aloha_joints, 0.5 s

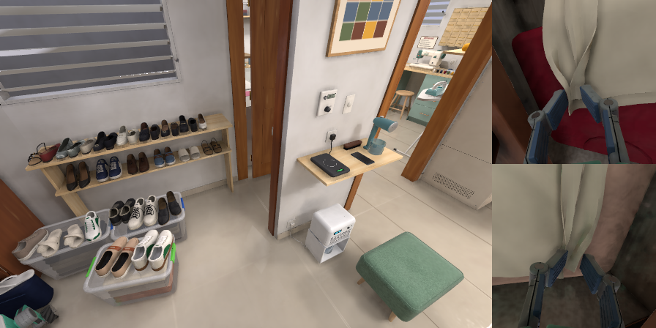R joints 109 -11 42 79 100 53 24, 566 -7 104, 32 -19 -93, 81 -46 37, 20. L joints 96 24 54 45 -54 -51 70, 756 327 146, 32 -19 -93, -81 46 -37, 20. Torso joints 230. Base. Camera -1232 -587 1030, 50 -64 -58, -80 -59 -3
[1.675, 0.427, 0.949, 0.784, -0.942, -0.885, 1.226, 0.17, 1.900, -0.192, 0.728, 1.375, 1.750, 0.933, 0.416, 0.17, 0.230, 0.000, 0.000, 0.000]

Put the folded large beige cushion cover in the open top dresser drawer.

[1.777, 0.486, 0.948, 0.889, -0.970, -0.923, 1.273, 0.34, 2.008, -0.161, 0.791, 1.459, 1.795, 0.986, 0.410, 0.35, 0.230, 0.000, 0.000, 0.000]
